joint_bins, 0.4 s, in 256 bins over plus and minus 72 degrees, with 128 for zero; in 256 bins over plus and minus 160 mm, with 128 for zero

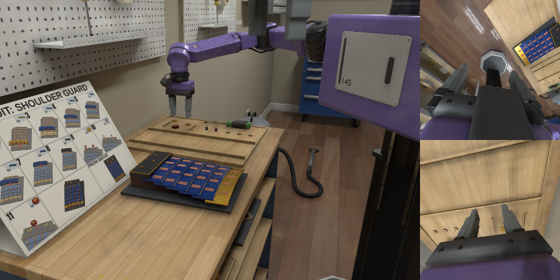R joints 68 91 101 92 62 95 -77, 424 -560 98, 0 0 -100, 76 -65 0, 51. L joints 165 7 22 85 19 -102 53, 484 157 434, 0 0 -100, 0 -100 0, 94. Torso joints 738. Base. Camera 762 610 462, -34 -87 -36, -93 36 1

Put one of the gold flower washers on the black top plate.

126 133 122 117 136 119 116 137 128 128 128 129 127 130 127 255 132 128 128 128
